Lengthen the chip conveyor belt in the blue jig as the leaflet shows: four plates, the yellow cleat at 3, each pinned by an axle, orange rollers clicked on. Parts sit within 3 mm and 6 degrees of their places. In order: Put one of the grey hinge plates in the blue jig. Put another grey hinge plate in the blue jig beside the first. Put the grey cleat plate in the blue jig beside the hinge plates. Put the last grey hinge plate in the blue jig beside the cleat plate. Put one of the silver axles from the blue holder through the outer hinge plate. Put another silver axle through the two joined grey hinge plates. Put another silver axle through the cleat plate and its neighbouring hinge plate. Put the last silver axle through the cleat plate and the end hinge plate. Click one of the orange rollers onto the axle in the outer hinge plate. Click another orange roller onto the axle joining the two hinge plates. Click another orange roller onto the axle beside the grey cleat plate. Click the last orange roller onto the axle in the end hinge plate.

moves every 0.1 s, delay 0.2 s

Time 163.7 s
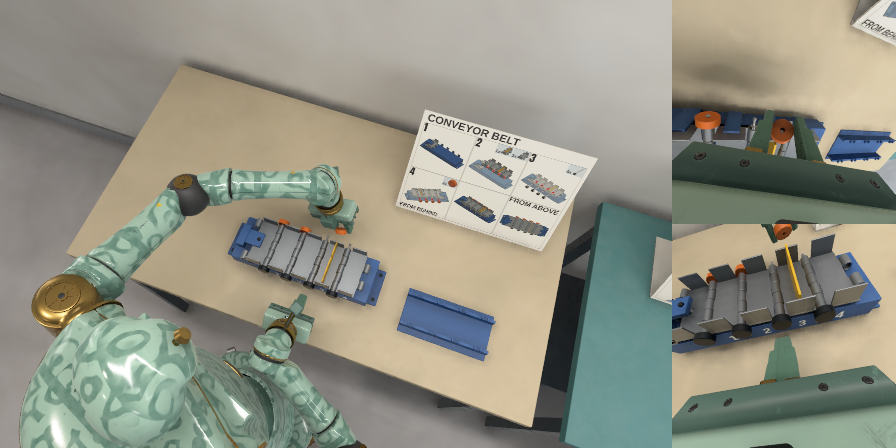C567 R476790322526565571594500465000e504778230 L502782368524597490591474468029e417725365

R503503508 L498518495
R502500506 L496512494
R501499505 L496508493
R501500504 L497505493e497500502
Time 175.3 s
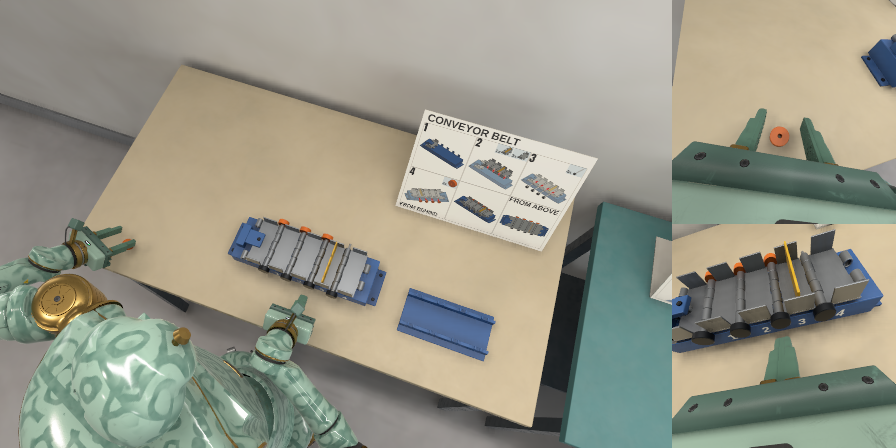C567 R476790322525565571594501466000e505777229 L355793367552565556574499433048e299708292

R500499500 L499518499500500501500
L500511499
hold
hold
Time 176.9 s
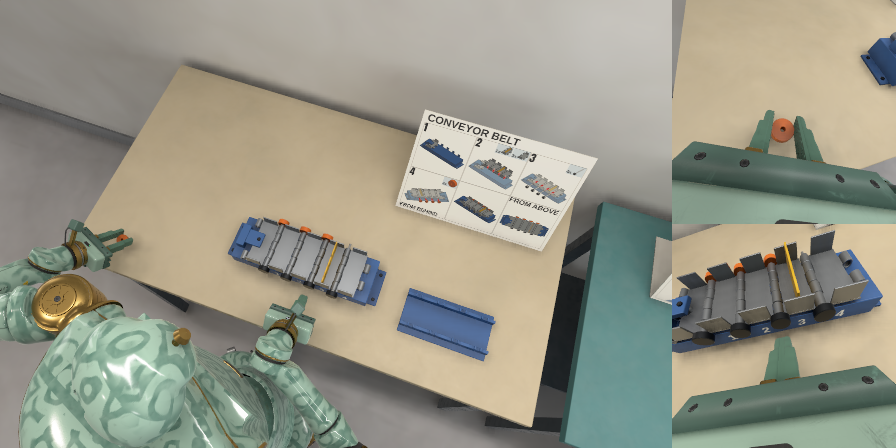C567 R476790322525565571594501466000e505777229 L355792366551564557574501433028e299706291

hold
R508488496500499500500 L513495506497499501500
R517476494499499500500 L527490513494499502500
R526469495499499500500 L538488519491499503500
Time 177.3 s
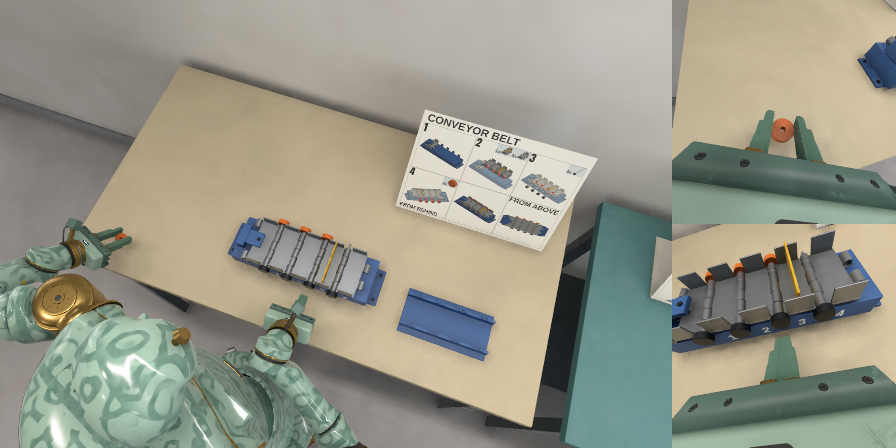C567 R476790322525565571594501466000e505777229 L356790366551564557574501433028e299706291

R530467497499498500500 L543488521490498504500
R533469501500498500500 L544489521489496504500e523477573
R535473506501498499500 L543490519489495504500e526487561
R537477511501498499500 L542488517488494504500e525493550
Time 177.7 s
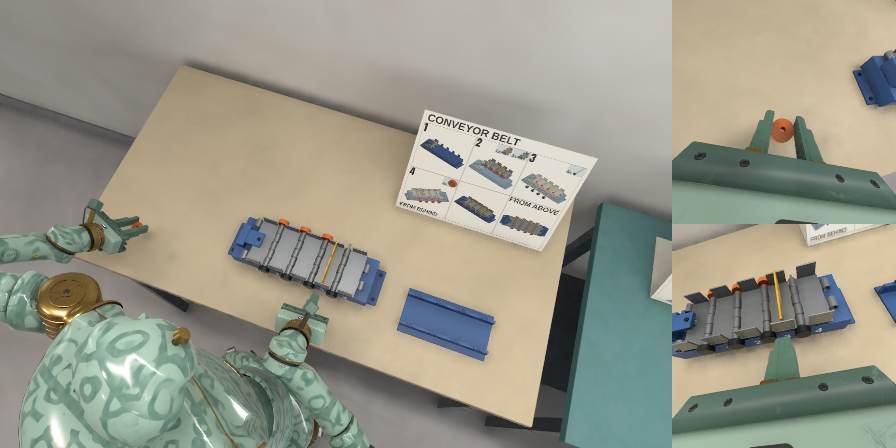C567 R486778320524566571595500468000e511774229 L369786374547573550575496434028e302693319

R539479515501498499500 L544485514487492504500
R540480516501498500500 L545481508487492504500
R540481516501498500500 L545477501488492503500
R536482514501498500500e516482500 L539476496490493502500
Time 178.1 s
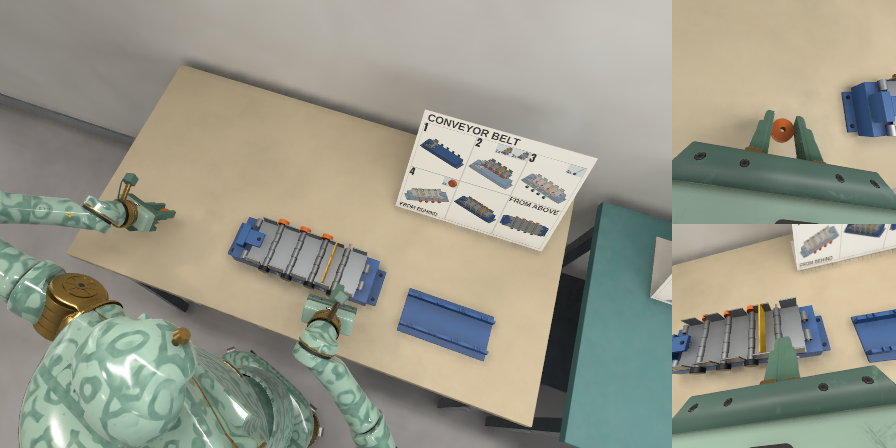C567 R502768325522565573596500471000e523765230 L387781382538583540581490443028e313690342

R529484511501498500500e512487500 L531479495493494501500
R518489506 L519486496496496501500
R507495502 L508494498
hold
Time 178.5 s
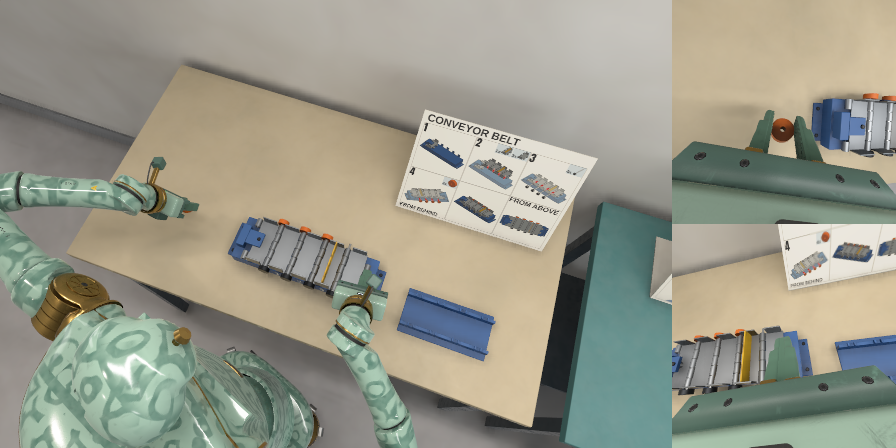C567 R518761331520564574597500474000e531756230 L405771381531590530588485454028e319705353

hold
hold
hold
B501500498
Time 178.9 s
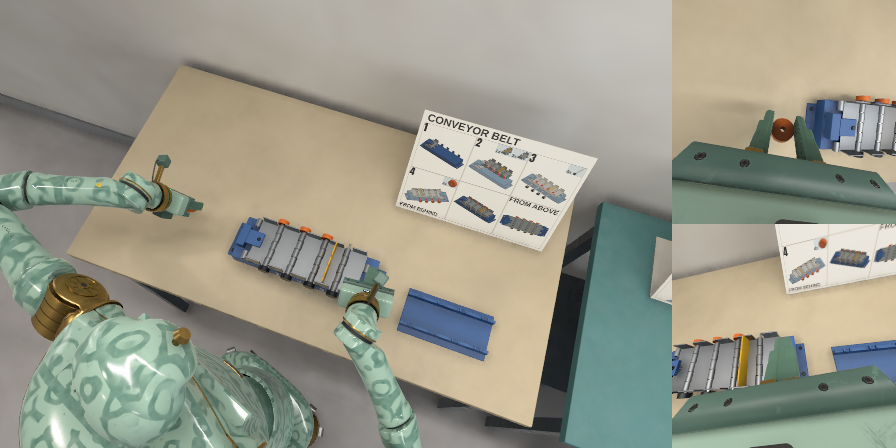C567 R519760331520564574597500474000e531756230 L406770381530591530588485455028e320706354

L500499500 B504498492
B510496481
B516493469
B520491459
B524489452
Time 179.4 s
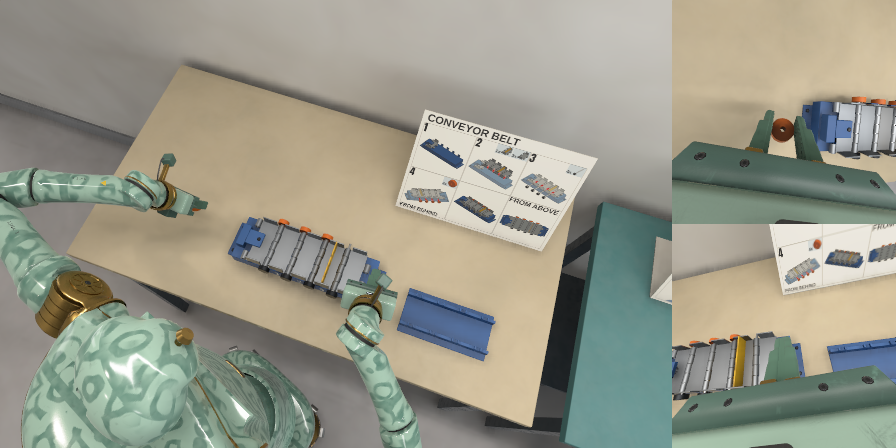C567 R522760329522564574596500471000e532756228 L411770382531590529587485452028e325706357

B527487447
B528487445
B526488447
B524488452
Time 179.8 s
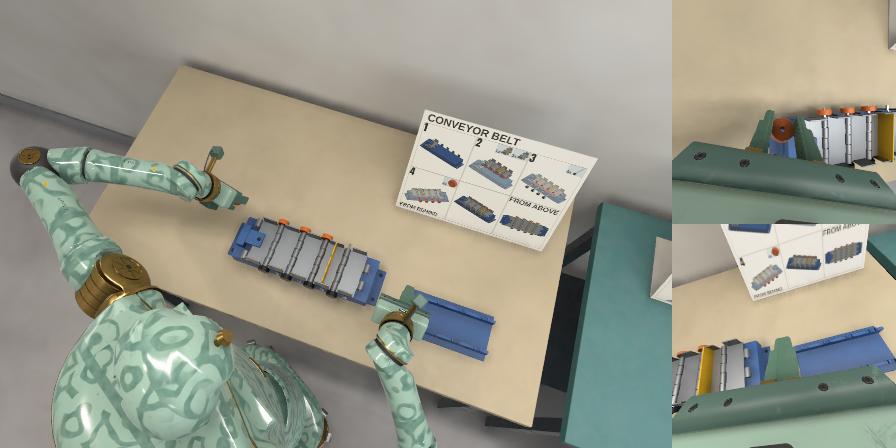C567 R542760318532564570591500458000e538756216 L440770385535590524579485441028e350706373

B520490460
B515493469
B510496481
hold
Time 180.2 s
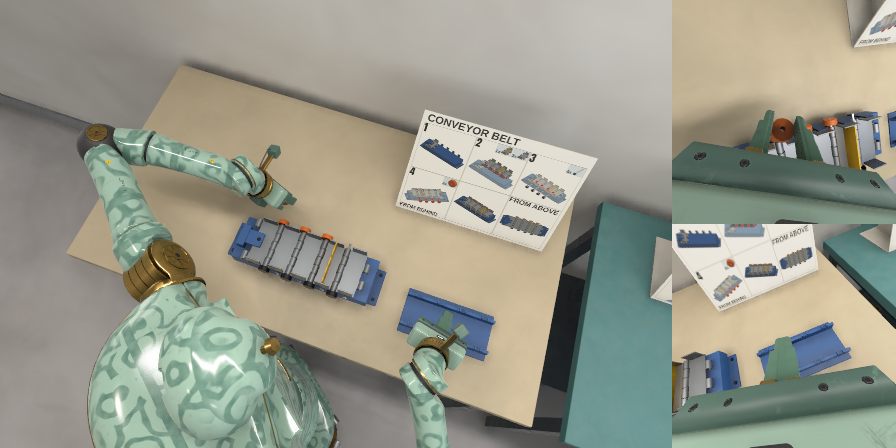C567 R561760304541564565584500446000e543756203 L469770385538591519570486430028e378706385

hold
hold
hold
hold
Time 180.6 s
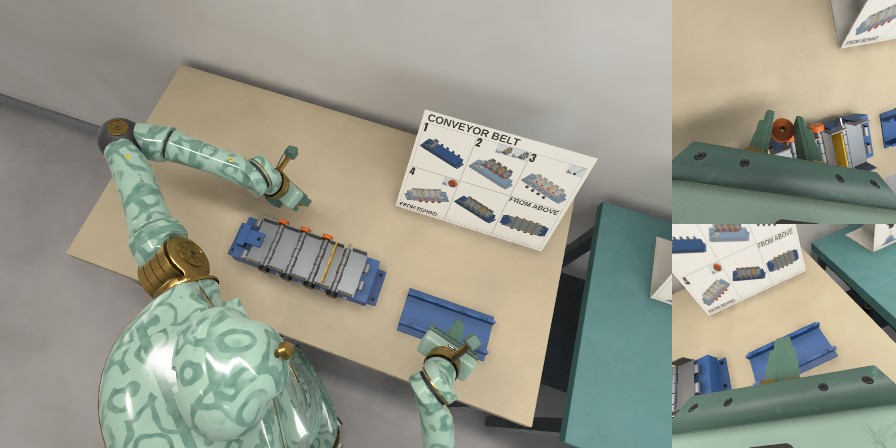C567 R565760300543564563582500443000e543756200 L476770384538591518568485428028e385706387

hold
hold
R482504502500494500500 L512501493496496502500
R464509505500488501500 L526503486492492504500
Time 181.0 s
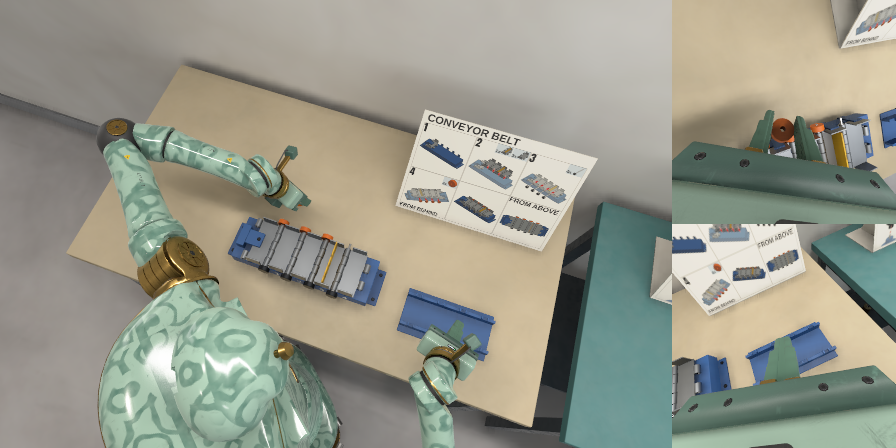C567 R565760300543564563582500443000e543756200 L476770384538591518568486428028e385706387

R452513508499484501500 L537506481489490505500
R445515510499482501500 L542507478487489506500
R442516510499481501500e488514503 L543509476487488506500
R442517510499481501500 L544511475487488505500
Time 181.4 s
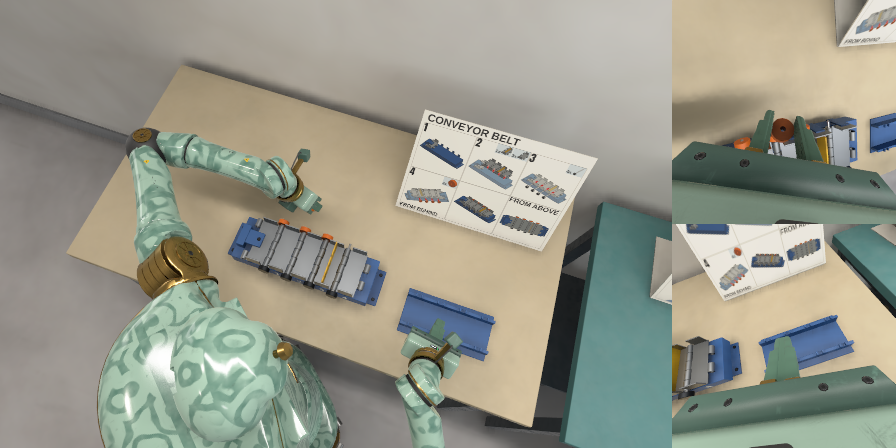C567 R552763302533565568590500456000e542758199 L485772379533594512575482437028e397723391

R443518511500481501500 L543514476486488504500
R443520512500481501500 L542516477486488503500
R445521512499481501500 L537515480489490502500
R445522512499481501500e487514514 L529512484491492501500
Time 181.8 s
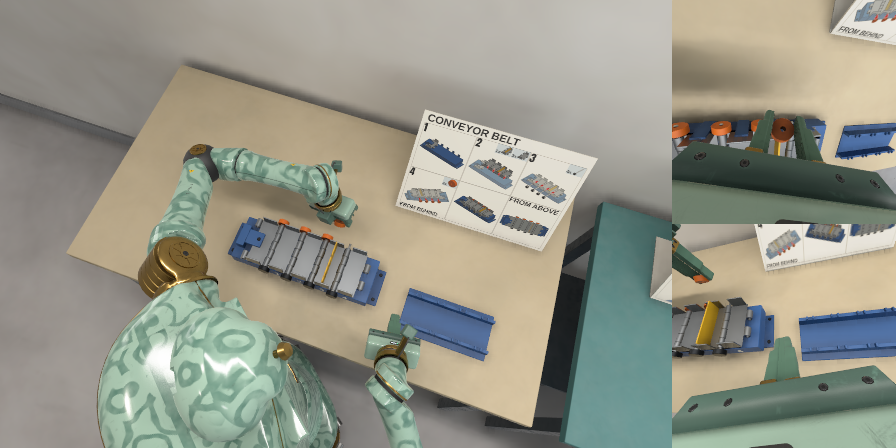C567 R528771307513566574598501482000e537764202 L504777369524597497587477455028e423738390

R446524513499481501500e485515516 L516508491495495500500
R448525514499482501500
R456522512499485501500
R466518509499488501500
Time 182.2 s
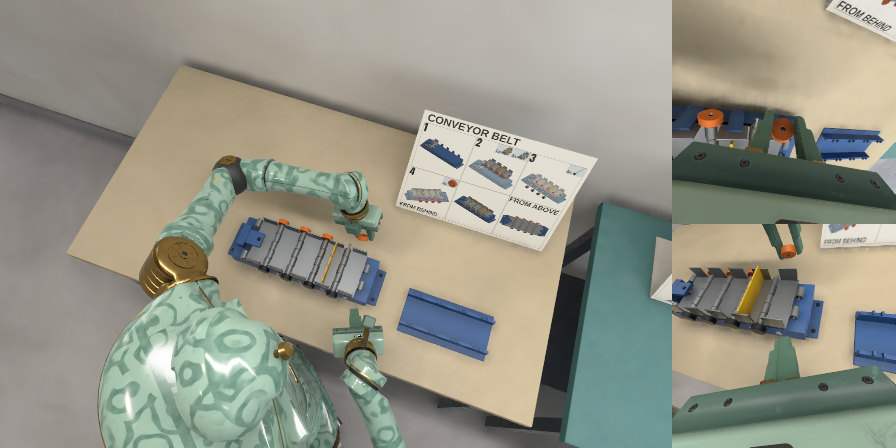C567 R505780312492567574600502509000e531770208 L517782362522597487592475469028e436743386

R481511505500493500500
R494504502500497500500
hold
hold
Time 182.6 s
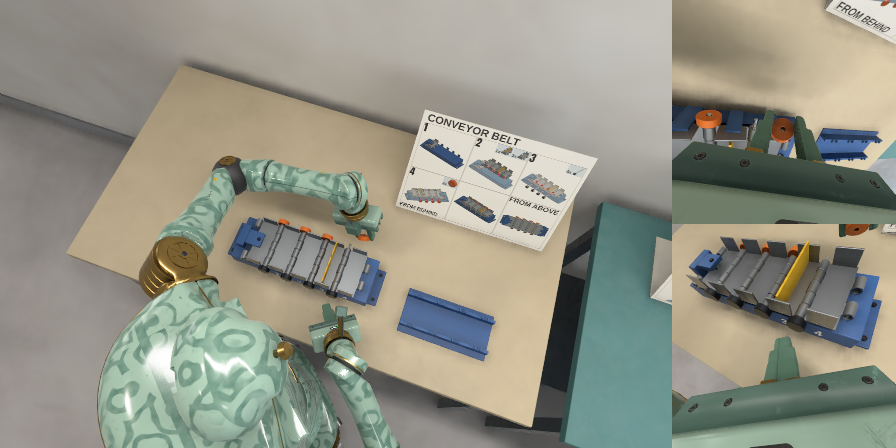C567 R490788316479567571596503526000e527773213 L516782362523597487592475469028e435743386

hold
hold
R500504502501501500500 L500511498499501500505
R501509505503501499500 L500522497
R502510506503501499500 L499524495
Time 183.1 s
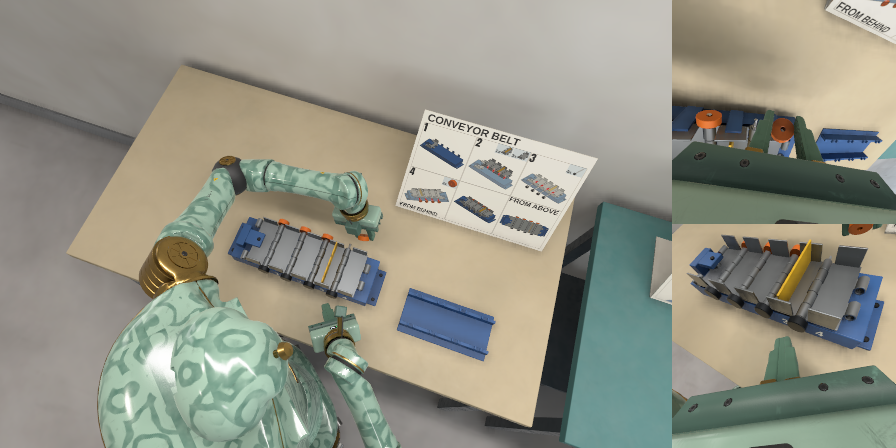C567 R490788316478567570596503527000e528772213 L516782362523597487592475469028e435743386

R502508506502501499500 L498518493500501500500
R502504506 L497512492
R502501505501500500500 L496508492
R502499505 L497506493
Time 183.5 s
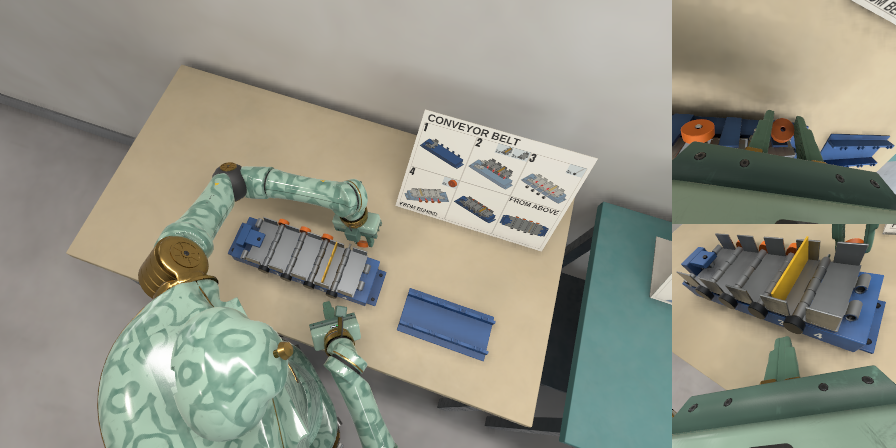C567 R491792318480565573597501526000e526774212 L516791360522596486591474468029e434748384

R501499505e497502504 L496506491
L496505490
L496504492
L499503499499500501500
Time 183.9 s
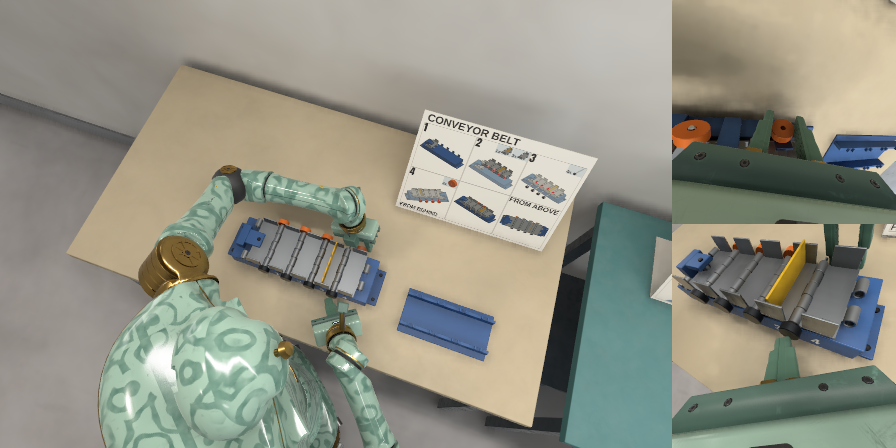C567 R492792321480565573597501526000e525774214 L515794358522596486591474468029e433750383

R500500500 L502502509
L498501515
L490500515
L484498512
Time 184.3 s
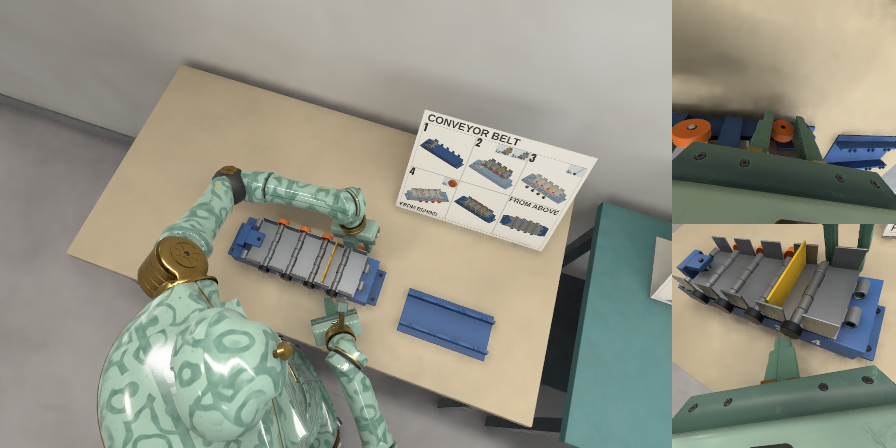C567 R492792321480565574597501526000e525774214 L515795359521597486591475468029e434749383

L483496508
L489497503
L496499499
hold
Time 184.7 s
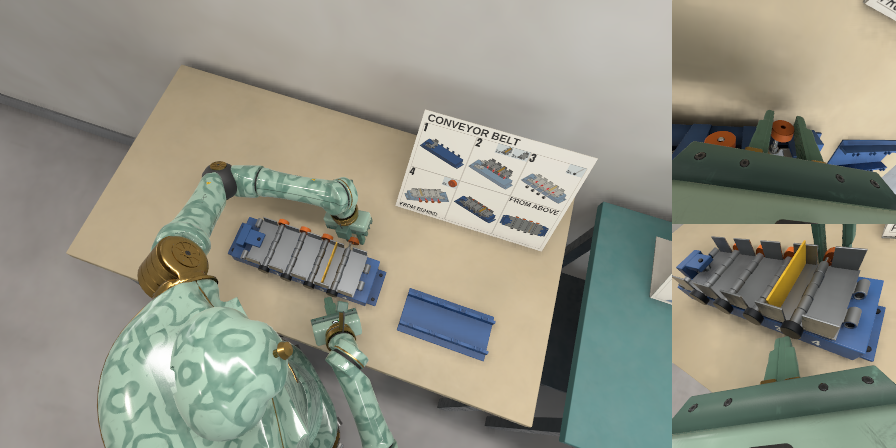C567 R492792321480565574597501526000e525774214 L510794364522597486591475468029e427747385

hold
L499499499
hold
hold
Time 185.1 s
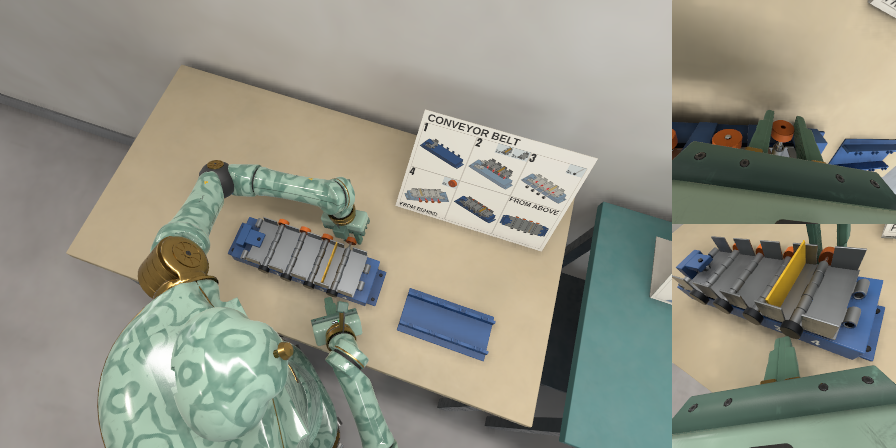C567 R492792321480565574597501526000e525774214 L509794364521597486591475468029e427747385

L500500500
L500500500500500500490
L500498499
L500496499
hold
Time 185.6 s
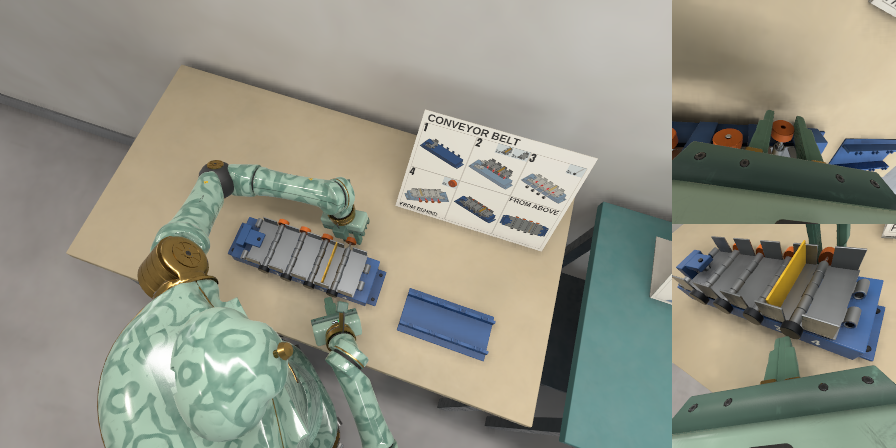C567 R492792321480565574597501526000e525774214 L509794364521597486591475468029e426747385

L500499499
L499499497
L499499496
L498499496
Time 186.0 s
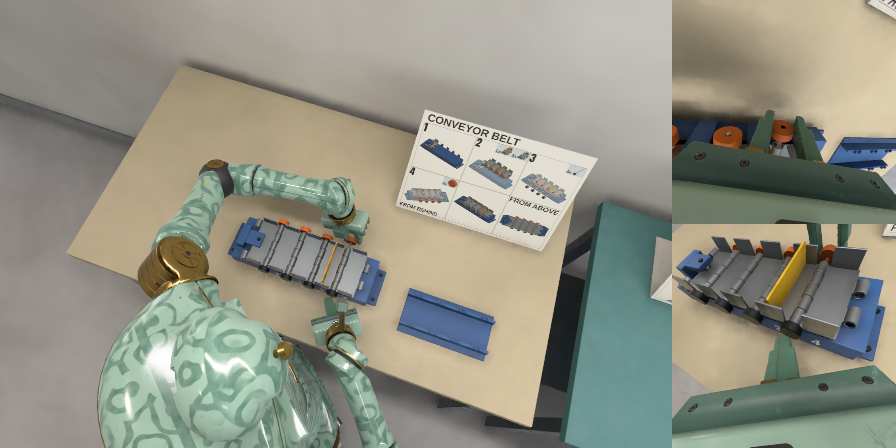C567 R492792321480565574597501526000e525774214 L509793364521597486591475468028e427747385

L498499495
L498500495
L498500495
hold
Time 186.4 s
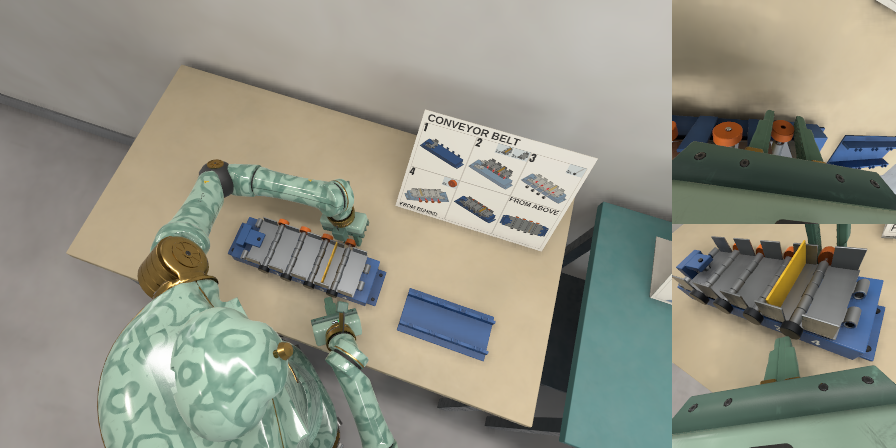C567 R492792321480565574597501526000e525774214 L508793362521597486591475468028e426747385

L499499499
hold
hold
R500500500 L499499496
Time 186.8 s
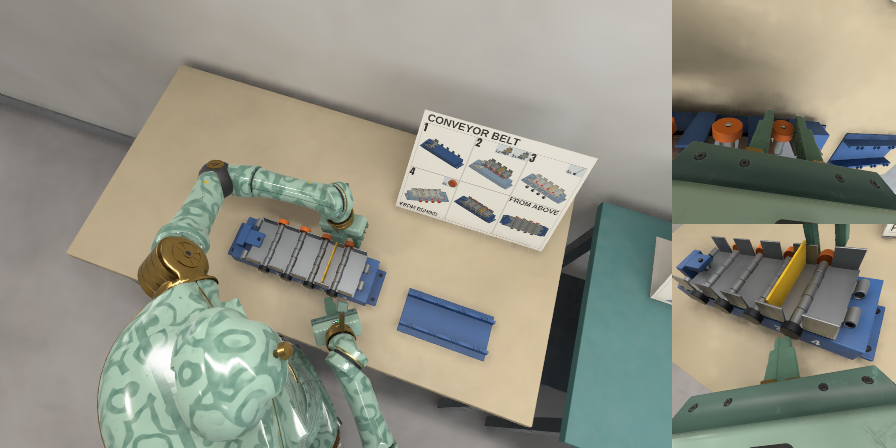C567 R492792321480565574597501526000e525774214 L508793361521597486591475468028e426747385

R501500502 L498499493
R501500503 L497499493
R502500505 L497500493
R502500506 L497500492
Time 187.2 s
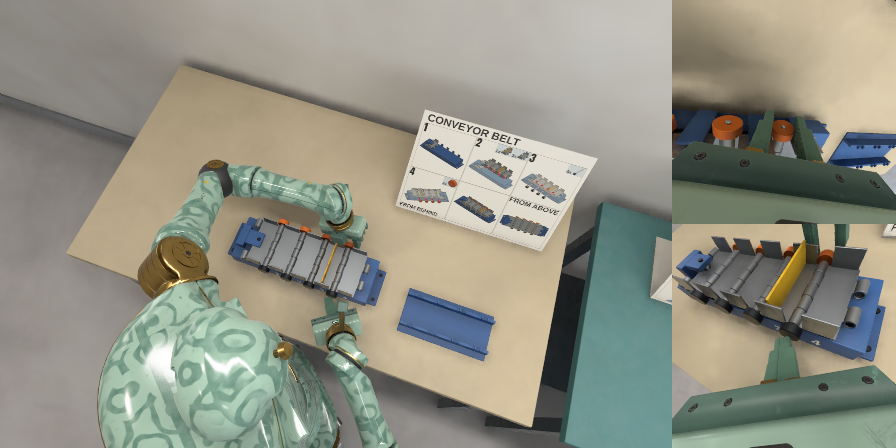C567 R492792321480565573597501526000e525774214 L508793360522597486591475468028e426747385

L497500491
R503499505
L498500492
R502499502 L499500495
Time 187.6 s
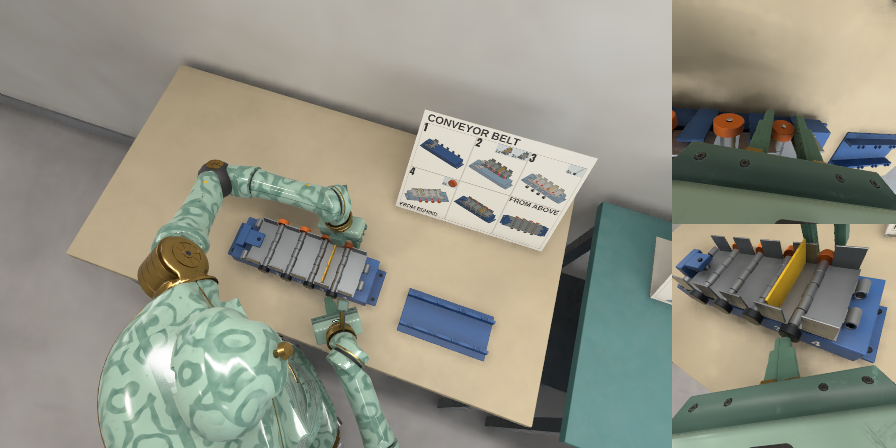C567 R492793322479565573596502526000e525774215 L507793360522597488592475468029e426747385

R500498500 L501500499
R500499499 L502500503
L502500505
L502499505
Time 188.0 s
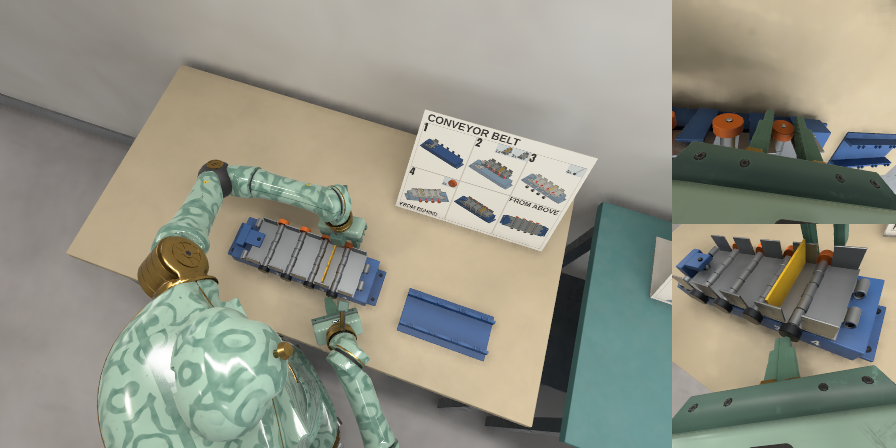C567 R492792321479565573596501526000e525774215 L507793360522597487592475468028e426747385

hold
L501499504501499500500
hold
hold
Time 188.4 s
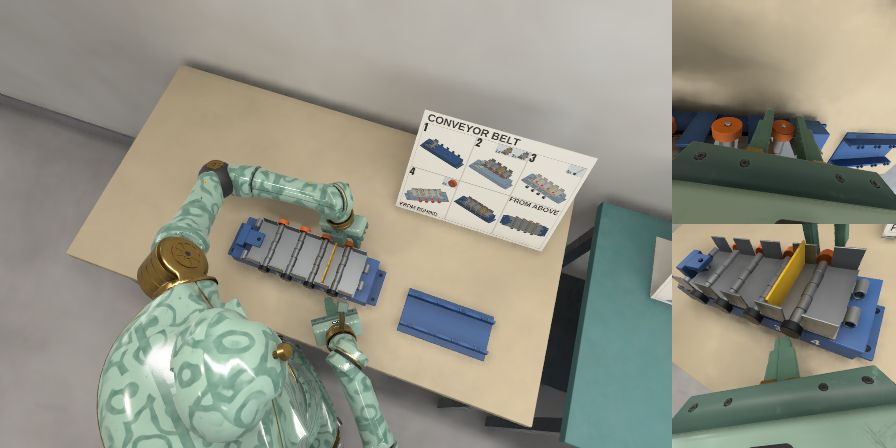C567 R492792321480565574597501526000e525774214 L508793360521597486591475468028e426747385

L500499500
L499499497
L498499496
hold
hold
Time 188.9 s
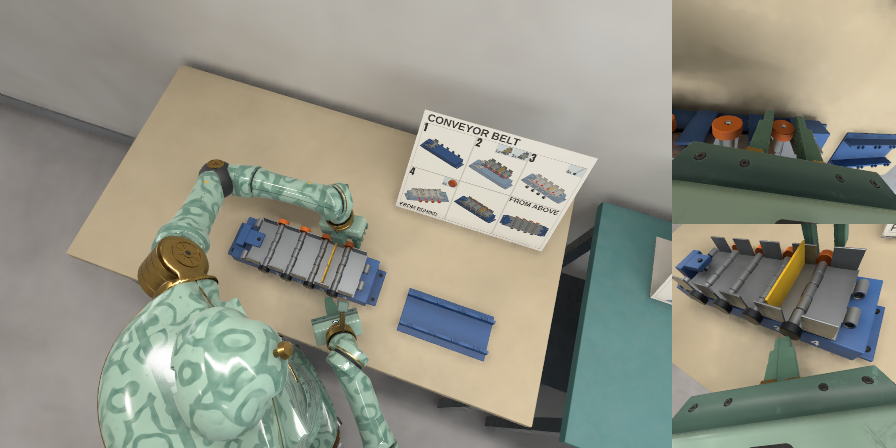C567 R492792321480565573597501526000e525774214 L508793360521597486591475468028e426747385

hold
hold
L500500499500500500510
hold
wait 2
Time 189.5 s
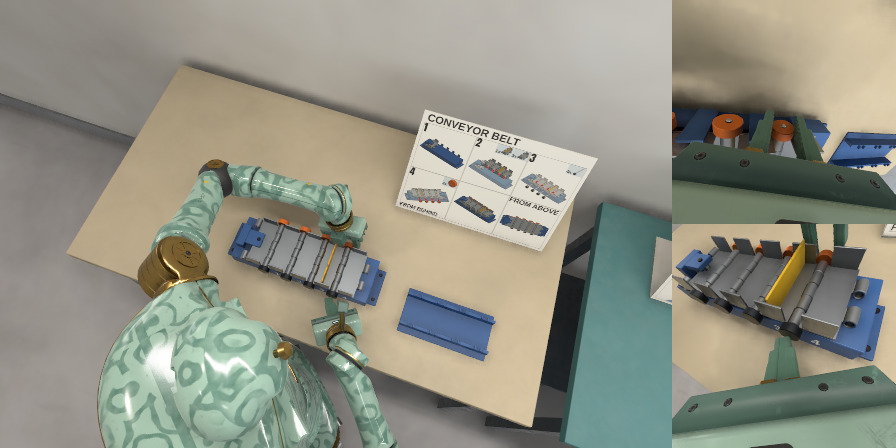C567 R492792321480565573597501526000e525774214 L507793360521597486592475468036e426747385

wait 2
R497496495500500500540 L498491501
R494490486500500500540 L496476504
R493482480500500500540 L494462505500500500522
R493473480500500500530 L494452502
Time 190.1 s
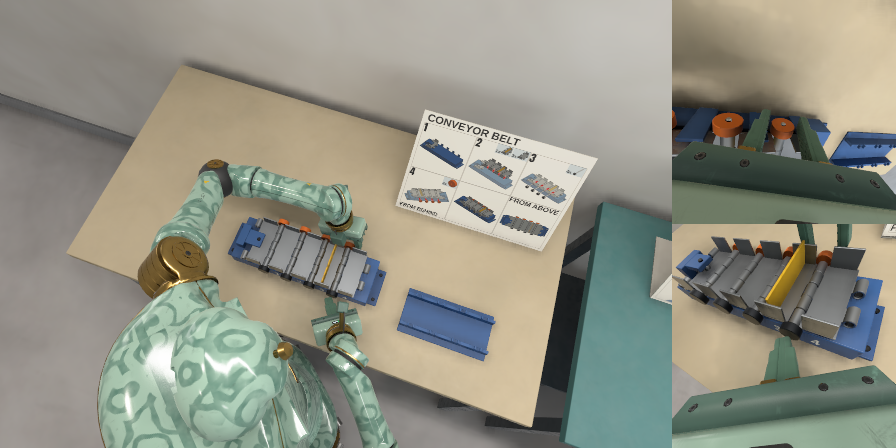C567 R492792320480565573597501526000e525774214 L507792360521597486592475468038e426746386

R494471484e504497498 L495452498
R494475488 L497460496
R496484492 L498474496
R498493496 L499488498
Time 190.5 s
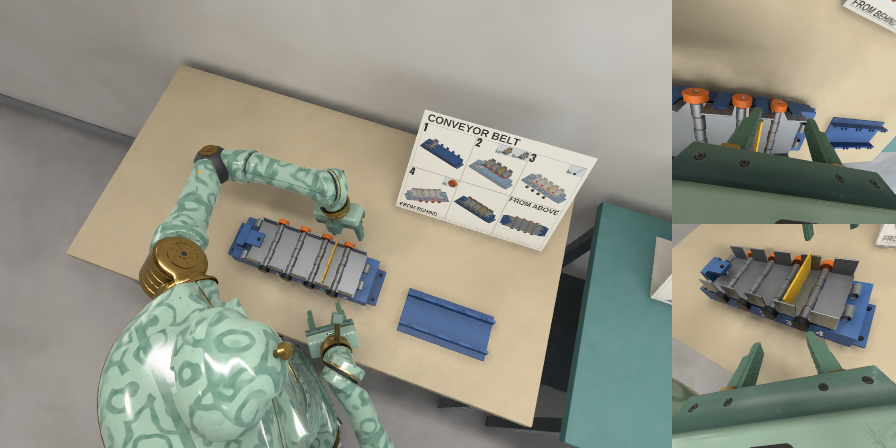C567 R489782313480565574597501526060e527773211 L505774361522597487592475469060e426736390

R499498499
hold
hold
hold
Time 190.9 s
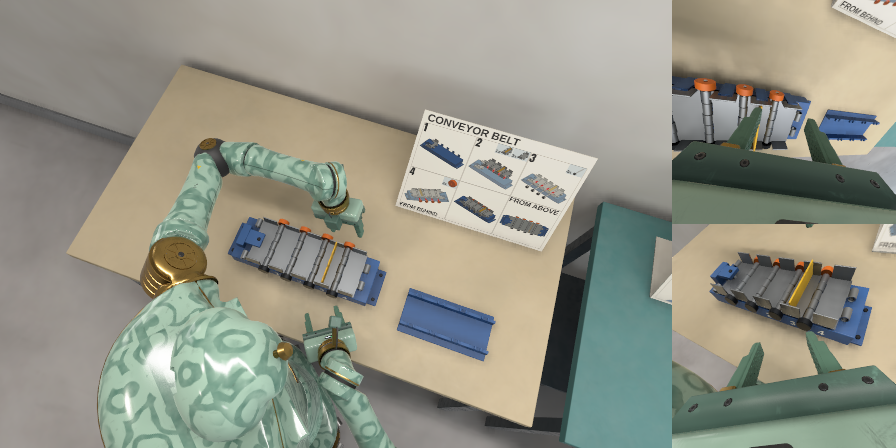C567 R488778310480565573597501526060e528772211 L504767360521597486592475469060e428732392

hold
hold
hold
hold
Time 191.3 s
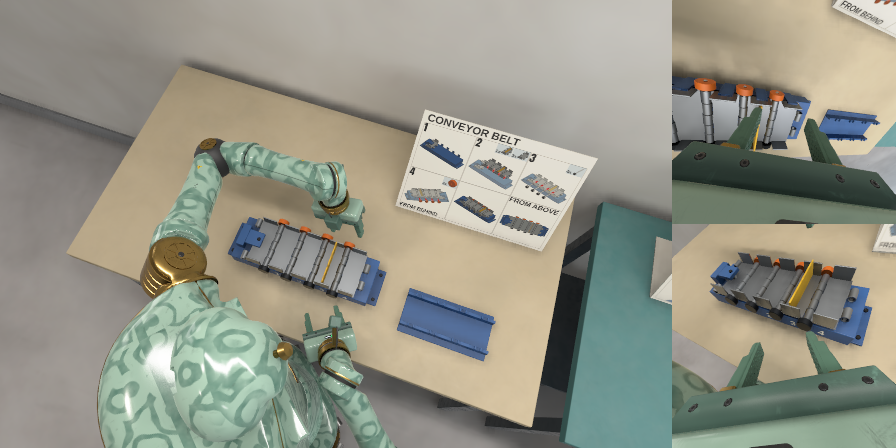C567 R488778311480565573597501526060e528772211 L504767360521597486592475469060e428732392

hold
hold
hold
hold
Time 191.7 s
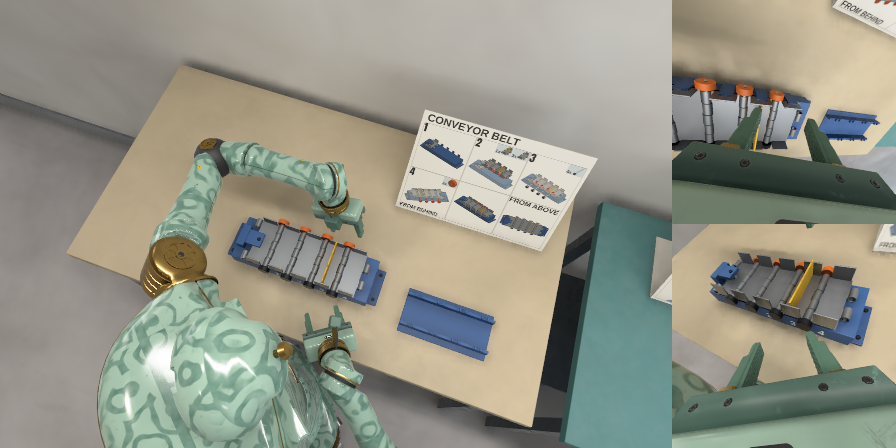C567 R488778311480565573597501526060e528772211 L504767360521597486592475469060e428732392

done
